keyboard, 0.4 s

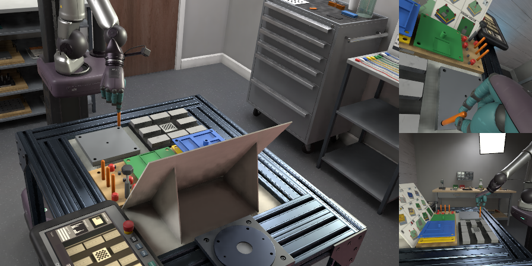R -208 696 1220, 0 100 -1, 10 -1 -99, 0, tips 16 36 124, 16 55 126, 6 45 63, -10 43 56, -22 42 51. Base. Camera 1643, 5 53 84, 100 -9 0

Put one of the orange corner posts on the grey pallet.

> f4 k2
